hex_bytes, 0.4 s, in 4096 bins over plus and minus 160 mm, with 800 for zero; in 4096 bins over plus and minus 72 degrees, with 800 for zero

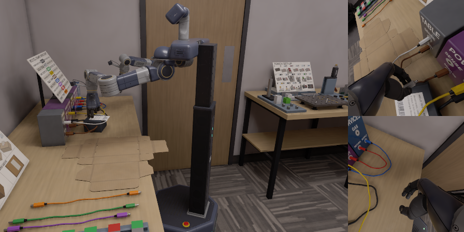R -389 488 1825, -19 92 -34, -4 34 94, 24, tips 14 27 125, 24 66 125, 7 66 125, -10 40 66, -21 39 60. L -490 541 1459, -16 90 40, -25 -43 87, 10, tips 14 -32 125, 24 -58 126, 6 -58 126, -10 -43 56, -22 -42 51. Base. Camera 667, 1 35 94, 100 -2 0

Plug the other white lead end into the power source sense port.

800800800800800800BEB800800800800800800800800800800800800800800800ACC8008218067827E3FEB800800800800800800800800800800800800800800800800800800
